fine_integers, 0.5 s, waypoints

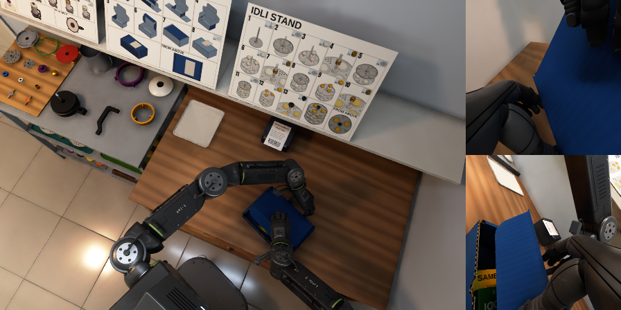R 465 -17 939, 29 3 -96, 64 74 22, 68, tips 14 0 106, 17 80 106, 3 81 105, -11 77 103, -23 78 90. L 587 -23 863, -14 1 -99, -5 100 1, 58, tips 12 -5 105, 17 -75 106, 3 -75 105, -11 -76 102, -23 -78 91. Base. Camera 223 -40 2122, 25 26 -93, 71 -71 0
46532,-1695,93868,10263,26838,1934,6801,1436,-42,10565,1714,7974,10599,346,8065,10525,-1070,7706,10258,-2322,7766,9041,58740,-2279,86277,825,-29980,-142,5771,1217,-450,10474,1748,-7489,10570,346,-7474,10496,-1054,-7637,10248,-2322,-7755,9083,0,0,0

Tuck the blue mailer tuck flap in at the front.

45401,-1697,91668,9712,25375,2717,6810,1206,-124,10536,1805,7883,10595,341,8053,10527,-1076,7730,10260,-2330,7851,9032,58821,-2366,86348,816,-29979,-139,5772,1253,-525,10474,1717,-7391,10566,349,-7493,10498,-1057,-7618,10249,-2328,-7743,9096,-12,-24,-3
